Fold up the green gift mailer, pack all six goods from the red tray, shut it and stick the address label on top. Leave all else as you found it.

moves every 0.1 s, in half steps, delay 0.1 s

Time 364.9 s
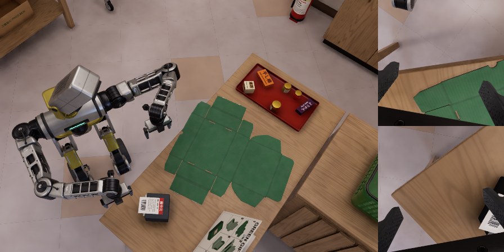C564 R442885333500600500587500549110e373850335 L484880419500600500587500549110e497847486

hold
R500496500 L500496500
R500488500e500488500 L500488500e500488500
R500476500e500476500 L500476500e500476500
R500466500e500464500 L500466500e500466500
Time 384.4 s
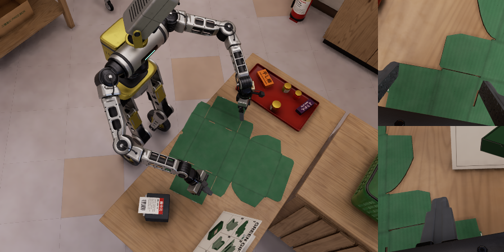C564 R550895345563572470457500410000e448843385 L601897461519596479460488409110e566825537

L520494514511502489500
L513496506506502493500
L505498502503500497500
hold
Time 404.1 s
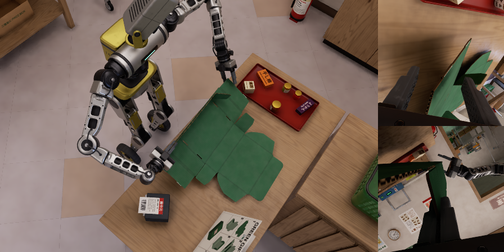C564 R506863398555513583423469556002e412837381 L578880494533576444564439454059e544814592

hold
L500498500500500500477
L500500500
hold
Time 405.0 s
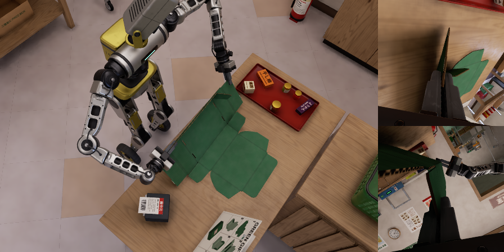C564 R506862397555512583423469556002e412837381 L578880494534575444563438454003e545814592

hold
L497506503
R500502500 L497508503505502502500
R502502499 L507494495512512498500
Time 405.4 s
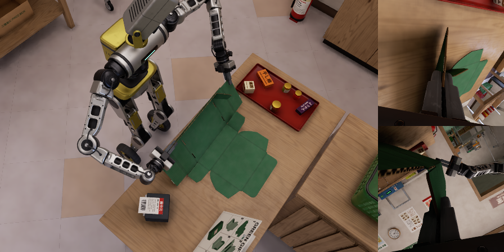C564 R506862398555512583423469556002e412837381 L578880494534575443563437455002e545814592

R502502499501500504500 L521478483519524495500
R501502497 L528468472522528491500
R501504497 L526468468522530490500e534492461
R501502497500498504500 L525470465522530490500e537488456
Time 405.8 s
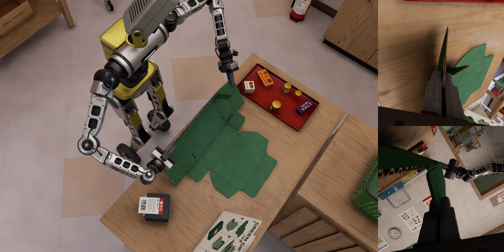C564 R506862397555512583423467556002e412838381 L581877491530579447552439440002e548814588

R501502497 L522472462520530490500e537486451
R501504497500500504500 L518474459520528490500e535490450
R502504499500500504500 L516474458520528490500
L513476454522528490500
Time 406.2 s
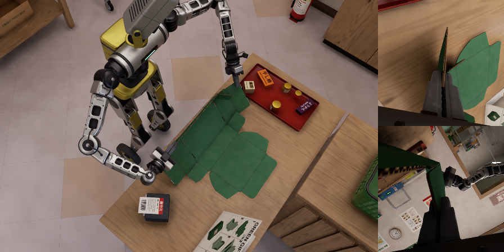C564 R507862397555511583424466555002e413838381 L587870484526584452531446422002e555812579

R503502501500498504500 L510478453520530490500
R502500499 L508480454520528490500
R504500499501500504500 L505480453520528490500
L501482452520528490500
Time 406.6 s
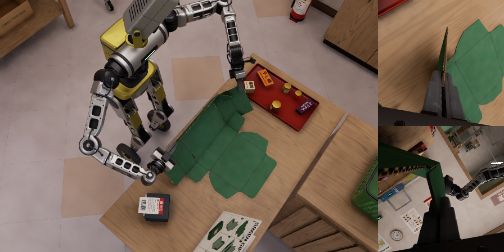C564 R507861396554512583424465555002e414838380 L589865474524588459507456410002e562809567

R504502500501500504500 L497482452520530490500
R504502500 L491486450520530490500
R504500500 L489488449520530490500
R504500500501500502500 L487490449521528492500e509476428
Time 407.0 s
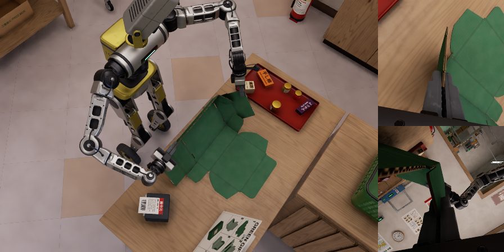C564 R508861396554512583425463554002e414838380 L589861464524591466483470406002e566806554

R504500500501500504500 L483492451521528492500
R504500500 L481494451521530492500
R504500500 L480498452521530492500
R504500499501500504500 L476500454521530492500
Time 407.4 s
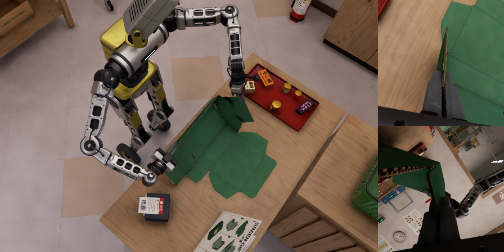C564 R508861396554512583425462554002e415838380 L587859454525593474460486410002e567802540

R506498498502500506500 L473504459519528493500
R507494497509500514500 L483506472518520502500
R511492496517500521500 L495510487517510511500
R513492495519500527500 L502514493514506514500
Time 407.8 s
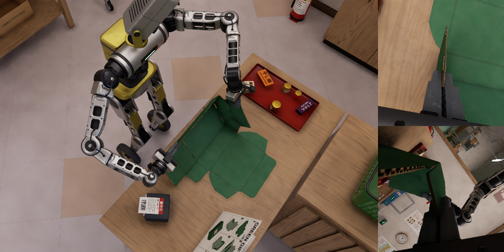C564 R509861395553512584427456552002e416838380 L583858446526595482442500419002e566800528

R513494495520500529500 L502516493515506516500
R511496496522500530500 L502516493515506516500
R510500494522500530500 L502516493514506514500
R510502494520500529500 L499516492513508512500
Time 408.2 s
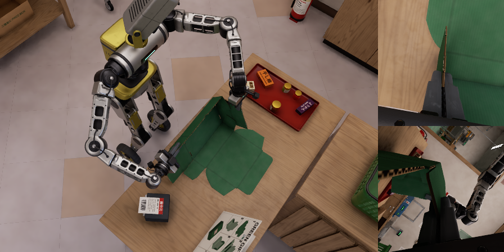C564 R511859394551510586438435544002e421838379 L583860444515598491438502422002e565801521

R509504495520500529500 L496518491515510511500
R507504495520500529500 L493518492516514513500
R507506495522500528500 L493520494516514513500
R507506495520500529500 L493518494513514512500
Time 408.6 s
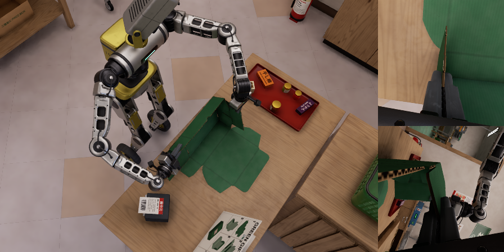C564 R513860392549507587453418533002e425838379 L583863442507600500431505428002e563804513

R507508497520500529500 L492520495513516512500
R506508498520500529500 L491520493513518512500
R504510499522500528500 L489522494513522512500
R503510497520500529500 L487522494513524512500
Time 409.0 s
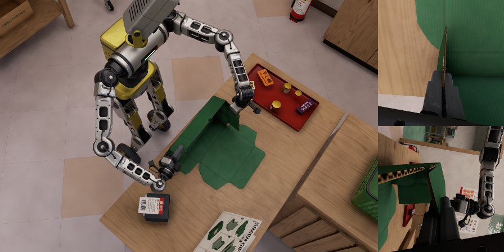C564 R514861392547504588471406520002e429839379 L581867441498599510423505437002e559807504

R503512497520500529500 L487522494511524513500
R501512497520500529500 L485522495512524515500
R500514500519500527500 L487522499509522514500
R500512500512500519500 L498516507505502509500
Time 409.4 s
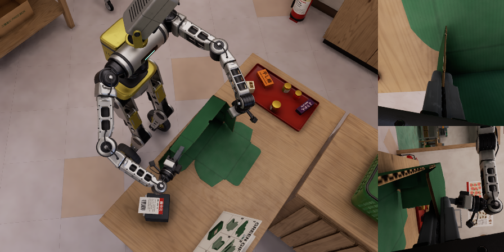C564 R515863391547501589491401505002e431840380 L578871440491597521413502451002e553811494

L515508518501480502500
L521502522500470500500
R502502499 L521502522500468500500
L521502522500468500500
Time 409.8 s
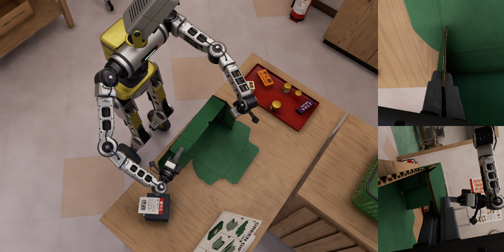C564 R514865391546500589499400500002e432840380 L580873443486597522417500444002e552813493

R502504499500502500500 L521502520500470500528
L513502512500482500500
hold
L500500500499500498500
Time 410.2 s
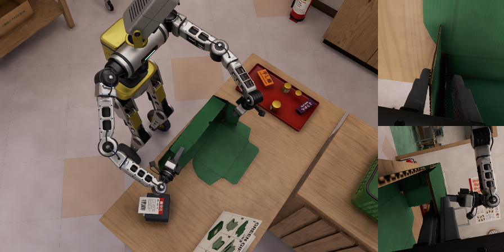C564 R515865391547499588499400499002e433841380 L584873447481596519431500428030e554813496

hold
hold
hold
L503484501
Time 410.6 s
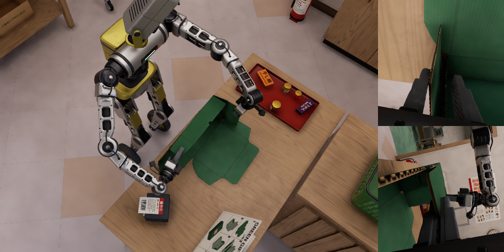C564 R515865391547499588499400500002e432841380 L584873447482597518431501428030e555813497

L504470505
L506462510
L506462515
L505466519
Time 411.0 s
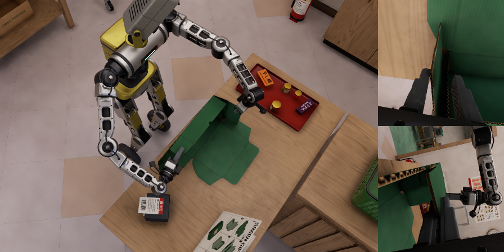C564 R515865391547499588498400499002e432841380 L584868448482597518431501428030e556810499

L504472526500498500500
L499482530499488498500
L496488534499476496505
L494494534500466494500
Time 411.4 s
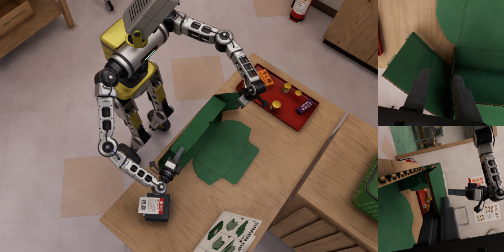C564 R515865391547499588498400499002e432841380 L585862453482597517433501426030e561807507

L495498536500462494506
L493500537500462494500
L493500537500462494509
L493502537500464494500
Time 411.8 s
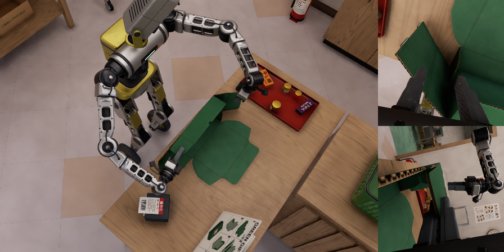C564 R515865391547499588498400499002e432841380 L584861461483598512455503411040e565805521

L493504537499464492509
L494502539499462492500
L494500539500462494509
L495500538500462494500e500490551
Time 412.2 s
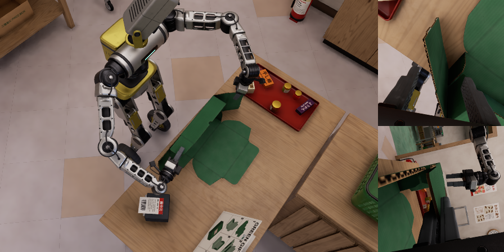C564 R515865391547499588498400499002e432841380 L582862469486599507482504402058e567804534

L497500536500462494508
L496500534500462494500
L498500535502462493509
L497498536499464492500
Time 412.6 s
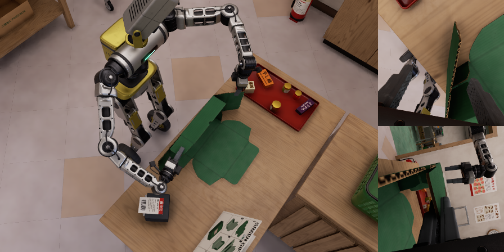C564 R515865391547499588498400500002e433840380 L581862477490599503510504401075e567803545

L495500536499464492500
L493500537500462494500
L495500536500462494500
L497502537500466494500
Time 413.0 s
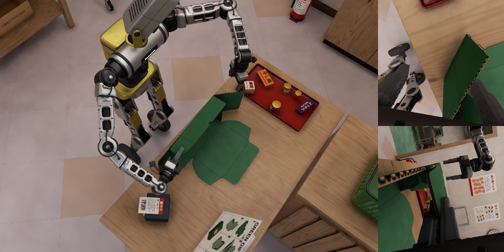C564 R515865391547499588498400500002e433841380 L580862485495600501538502407084e565803555

L497506537500472494505
L496514534500482496500
L496522527
L498530518501500502497
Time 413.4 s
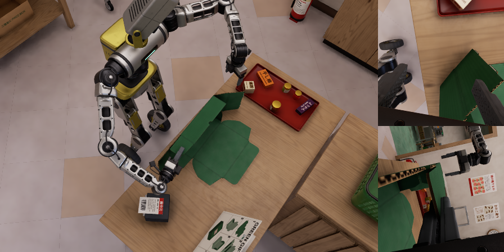C564 R515865391547499588498400500002e433841380 L579863493500600500556500417089e563803563

L499534509
L499540503
L502540493
L507526463e514500458
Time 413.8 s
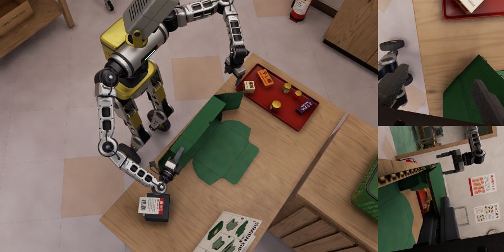C564 R515865391547499588498400500002e433841380 L578870495499600500556500417086e562806565

L517510432499502498500
L516502413
L507502412500502500500
L494500412
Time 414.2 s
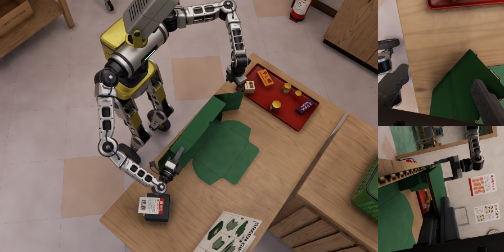C564 R515865391547499588498400500002e433840380 L581874483500600500555500417086e566806553

L482500413500502500500
L467500414
L458500418499502498500
L455500423
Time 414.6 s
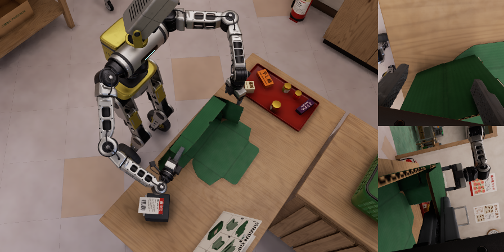C564 R515865391547499588498400500002e433840380 L578874465499600501555501416086e567807535

L458500428500506500505
R499502503498498501500 L466498451498520501500
R498500507497496499500 L473496474496536501500
R498500507 L478496487494544502500
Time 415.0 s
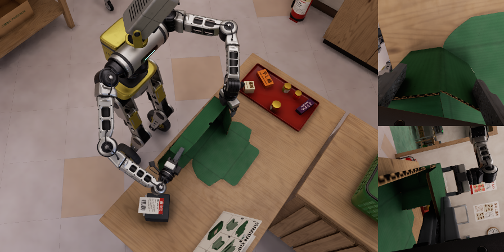C564 R514865391548499588498400500002e432840380 L569874451500600501549501413091e566808522

R497498510497498497500 L477496490494544500500e500494500
R496498512496498495500 L477492492494542500500
R493496516492498490500 L477490496491538499500
R480496525484498480500 L474486504483524496500
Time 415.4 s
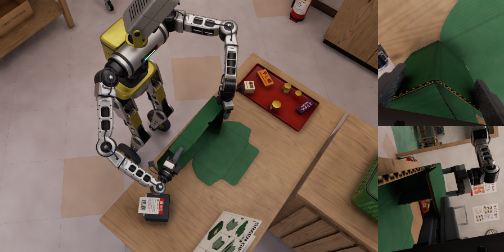C564 R513865391548500588496400502002e430840380 L565873449500600498521498402092e566807522

R467494532478498472500 L468482512474510495500
R458498535474498467500 L466482517470506494500
R458504535472498466500 L467488519470506494503
R460510535469498465500 L465494520470508494500
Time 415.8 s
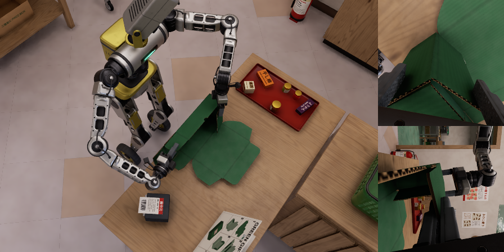C564 R507863396549502587478404514002e420838380 L560871452504599484508483402092e567806532

R463520531469498465500 L466502522472508494492
R463530527467498465500 L467512521474512493500
R465538526466500466500 L470520516474514493496
R469546525464502467500 L472528517476516492500
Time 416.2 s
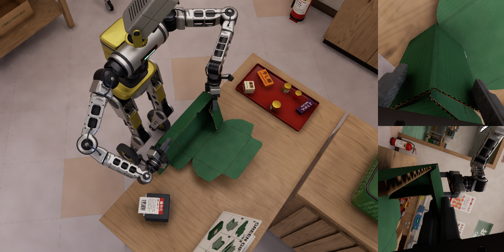C564 R498864402548503588453417529003e410836381 L553870457508593464501464407089e567808545

R473550523466504468500 L474532516479516489500
R473548525470502467500 L478532515480518488500e492522540
R474550527472502466500 L480536514482520487490e491520533
R477552524474500467500 L485542512492524484500e494522517
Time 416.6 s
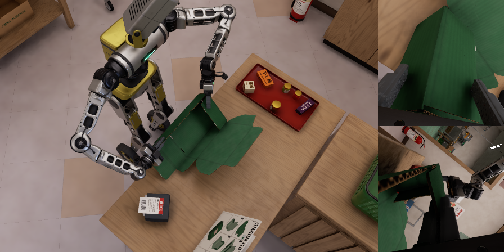C564 R491874407551510585435440546002e403835383 L548876460510585449486450414086e566814555

R482552520475500469500 L488548507503530480490e499520492
R487554516476500471500 L494554502512530476500e505516474
R491556514476500471500 L498558501518528474490e508514459
R493552509478498472500 L504558500524524474489e509510445
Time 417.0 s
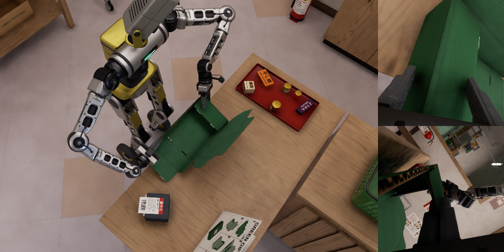C564 R487885411555512583424467556002e400838385 L545885462512584447463454419068e565818555

R495548508481498477500 L507554502529520474490e508508437
R496540506487500482500 L515550501534514476490e506502427
R498534505490500485500 L520550501536510477490e502504420
R496528501492500484500 L526560501534506483490e498508428
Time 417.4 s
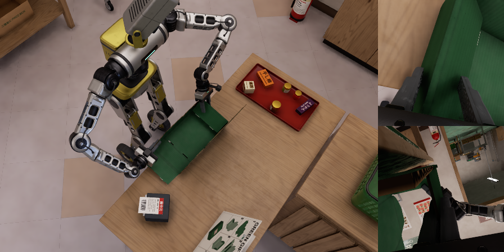C564 R485895413557514581419490558002e400843387 L547896462521590462445479419048e567819542

R497524503492500486500 L527566503529502491492
R499514503 L526544507518500495500
R499504503499500498500 L521514511
R497498499 L518502513
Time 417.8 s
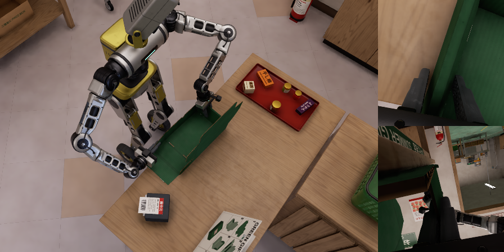C564 R485900413558514580419501559002e401846389 L551907461527594479441499419033e566821530

hold
L511500506
L511500506503498497467
L509498507
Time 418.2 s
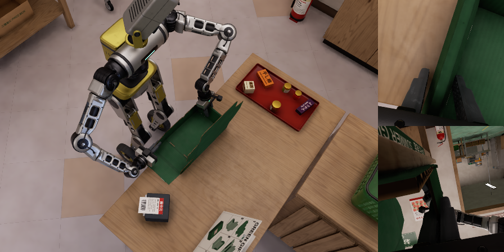C564 R485900414559514580420501559002e401846389 L552907462526594479441498419033e566821531

L509496507
L512496508
L510496505
L508496503
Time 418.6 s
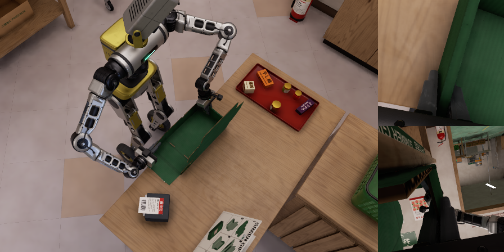C564 R485900413559514579420502559002e401846389 L552906463526594478440498420010e567820532

hold
hold
hold
R496502501501498502522 L508516505
R492502497 L509532507502494499507
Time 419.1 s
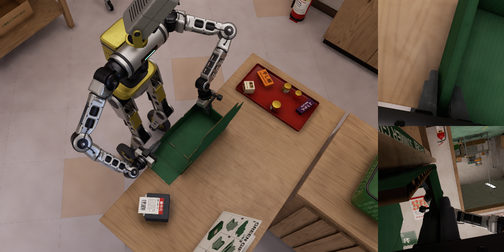C564 R485900413559513580420502559002e401846389 L552906463527594478439499421010e567820532

R472492477 L509534507
R453486456501498502500 L504532505
R444480444 L501524504
R448478447 L502524506502496499500
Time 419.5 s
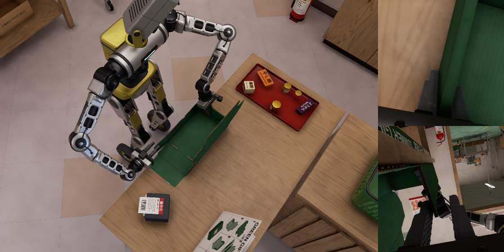C564 R480898408558514580419502559024e399843388 L553909463527594479440499420010e566823531

R470486467 L502526506499496496500
L502528506497498493500
L502530506495498491500
L502530506494498490500
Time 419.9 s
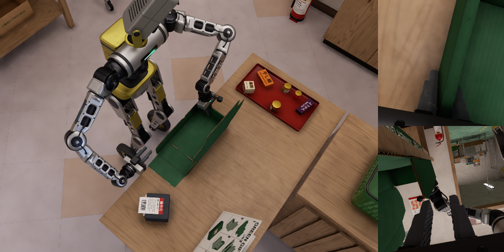C564 R472895401558514580419502559024e396839387 L553910463527594480441500419010e566823531

R502500499 L502530506493498488500
Le495524498
L502532506494498490500
hold
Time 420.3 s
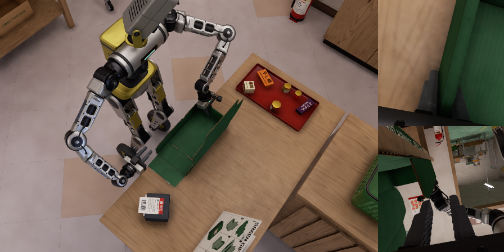C564 R472895401558514580419502559024e396839387 L553910463529593479441500419010e566823531

hold
L502532506495498491515
L502532506495498491504
L505528502495498491500
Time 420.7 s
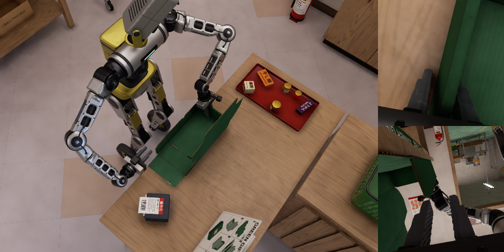C564 R472895401558514580419502559024e396839387 L553910463528593478441499420025e566823531

hold
L509524501497496493508
L504510500501496497500
L504496499505498502508
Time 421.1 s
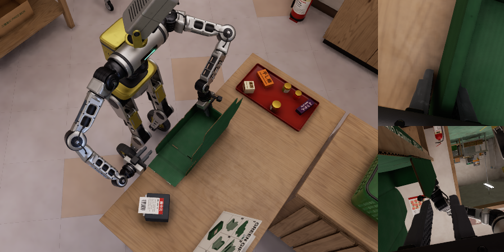C564 R472895401558514580419502559024e396839387 L553910464527594480441499419022e566823531

L502478493507498506500e503478490
L499468492505498507500e503472490
L498476494504500505500
hold
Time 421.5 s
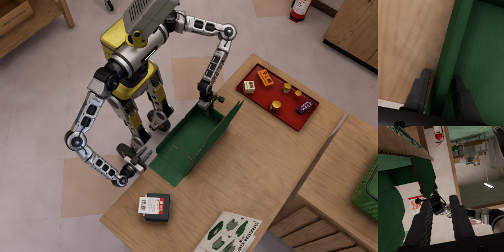C564 R472895401558514580419501559024e396839387 L553906463521597485442500419030e566819529

hold
hold
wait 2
R493494503 L503500497500502500500
R485486506 L504500494500504500470
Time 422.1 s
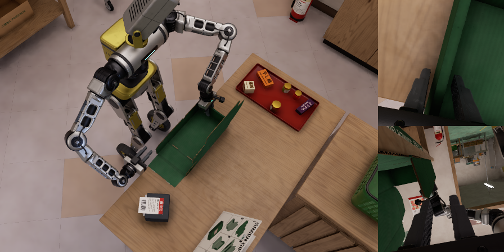C564 R472895401558514580419501559024e396839387 L553906462521597485441501419030e567819529

R481482505 L506502493498506501500
R481486507497498499503 L507502497
R488494513484488487500 L507502506500502500500
R496502519472478477495 L505504513
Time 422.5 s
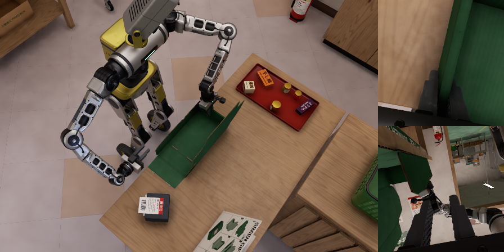C564 R469892402558514580419502558027e393834387 L554906461520597484439500421009e567818529

R500506523465472471500 L505504518
R501508525464472469495 L503504518
R501506525466472468500 L503504518
R500506523468472467500 L503504518
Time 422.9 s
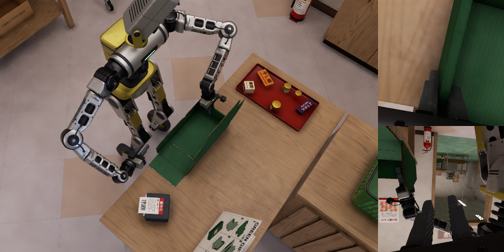C564 R468893407546523585413531539020e394834386 L555906464520597484439500421009e567818532

R502506523467472465500 L503502518
R505506524467472465497 L501502519500498500500
R505506524469472465507 L501502519
R504508522471472464500 L503502518
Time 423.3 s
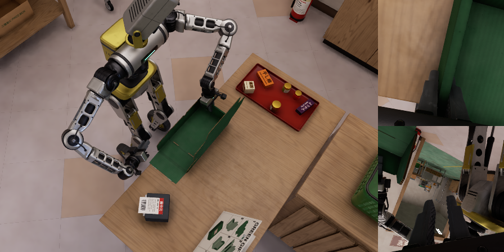C564 R469894412535534587420559510017e394834386 L555906468520597484439500421009e567818536

R503508520471472464500 L503502518
R503506520471472464500 L505502518
R503506520473472463500 L505502518
R503506520472472461496 L505502518
